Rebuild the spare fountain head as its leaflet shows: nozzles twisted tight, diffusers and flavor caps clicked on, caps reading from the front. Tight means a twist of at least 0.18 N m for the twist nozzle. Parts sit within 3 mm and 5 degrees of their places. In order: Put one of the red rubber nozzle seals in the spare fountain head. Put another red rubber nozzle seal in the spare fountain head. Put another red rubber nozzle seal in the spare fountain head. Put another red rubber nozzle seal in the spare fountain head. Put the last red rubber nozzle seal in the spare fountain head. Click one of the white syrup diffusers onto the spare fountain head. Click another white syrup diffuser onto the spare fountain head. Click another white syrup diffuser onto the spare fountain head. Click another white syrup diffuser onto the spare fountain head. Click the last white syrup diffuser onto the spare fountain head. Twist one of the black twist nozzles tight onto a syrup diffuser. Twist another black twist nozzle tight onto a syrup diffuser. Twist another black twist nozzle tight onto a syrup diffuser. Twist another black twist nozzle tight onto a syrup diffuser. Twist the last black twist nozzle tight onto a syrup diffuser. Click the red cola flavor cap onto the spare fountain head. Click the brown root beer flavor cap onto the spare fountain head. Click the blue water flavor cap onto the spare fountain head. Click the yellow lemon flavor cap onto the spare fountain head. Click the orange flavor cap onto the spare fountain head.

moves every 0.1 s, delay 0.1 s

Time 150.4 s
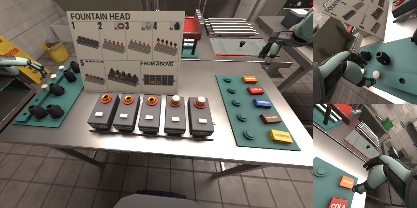C554 R605572354500600500534500594059t513503605i518575605m504575605e620530260 L374580343500600500427500432043t513489605i518433605m503433605e384566270 E505537

hold
hold
L502508499
L503518499
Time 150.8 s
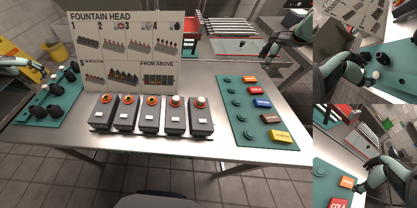C554 R605572354500600500534500594059t513503605i518575605m504575605e620530260 L374582343500600500427500431043t513489605i518433605m503433605e384567270 E505537

L502521499
L500518498
L501513498
L501507499
